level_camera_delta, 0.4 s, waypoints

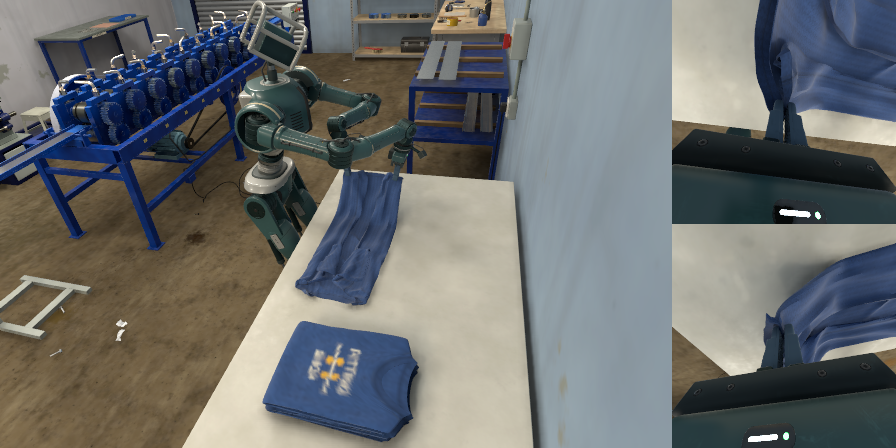R 178 861 1507, -17 98 4, -32 -1 -95, 4. L -10 863 1569, 16 98 -7, -33 -2 -94, 5. Base. Camera 1817, -4 58 81, 100 7 0

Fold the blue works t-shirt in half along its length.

R497491490500500500498 L497491490500500500499
